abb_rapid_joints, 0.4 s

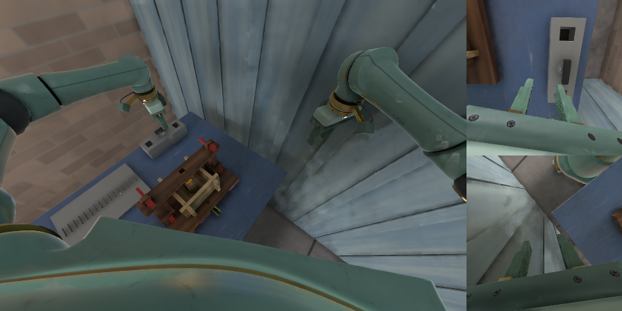R joints 69 38 -60 101 123 -135 72, 473 -199 232, 0 0 -100, -57 82 0, 45. L joints 83 53 -91 79 114 -94 12, 519 373 156, -1 -1 -100, 68 74 -1, 36. Torso joints 389. Base. Camera 119 12 612, 54 9 -84, 17 -99 0
T_ROB_R: MoveAbsJ [68.9,37.8,-59.8,101.3,122.7,-135.3,71.6], vmax, fine, tool0;
T_ROB_R: g_MoveTo 44.6;
T_ROB_L: MoveAbsJ [82.9,53.3,-91.0,79.4,113.7,-94.0,12.1], vmax, fine, tool0;
T_ROB_L: g_MoveTo 36.3;
Set_torso [388.5];
Set_base [0.0,0.0,0.0];

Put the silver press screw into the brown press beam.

T_ROB_L: MoveAbsJ [79.3,50.7,-90.2,66.9,112.0,-89.2,12.4], vmax, fine, tool0;
Set_base [0.1,0.0,0.0];
